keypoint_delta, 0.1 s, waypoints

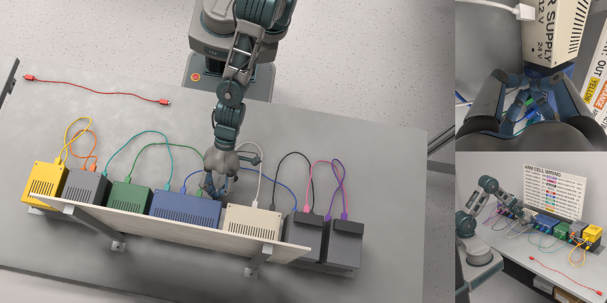R -21 1187 291, -15 73 -67, -80 -49 -35, 9, tips 0 -20 155, 9 0 151, 0 8 151, -20 0 155. Base. Camera 1248, 1 94 34, 100 -1 0

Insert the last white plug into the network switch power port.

R498501498494494494509503501t500521488i479500484m500478483r534500476 B500500499
